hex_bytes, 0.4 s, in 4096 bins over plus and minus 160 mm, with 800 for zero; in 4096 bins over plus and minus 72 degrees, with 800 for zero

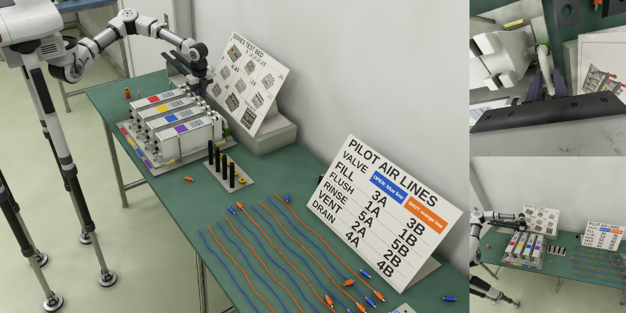R -150 990 1611, -1 100 0, 84 1 54, 22. Base. Camera 1082, 0 64 77, 100 -1 0

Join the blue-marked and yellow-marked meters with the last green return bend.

83080E53B80B807823CD8800800800
